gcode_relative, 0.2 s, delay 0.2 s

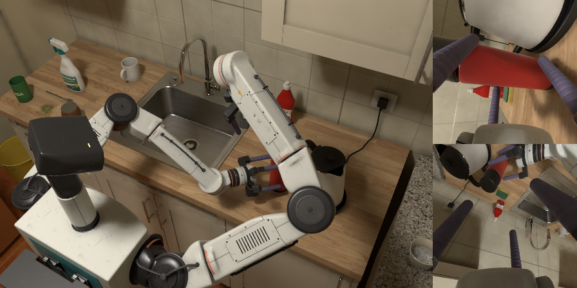R 580 -199 427, 34 -5 -94, -90 27 -34, 114. L 656 -262 123, 74 -66 -15, -43 -29 -85, 116. Camera -250 -617 1328, 56 37 -74, 50 -86 -6

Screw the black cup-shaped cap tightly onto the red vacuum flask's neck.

T1 G91 G1 X-0.1 Y-0.4 Z0.0
T2 G91 G1 X-8.8 Y20.7 Z14.6
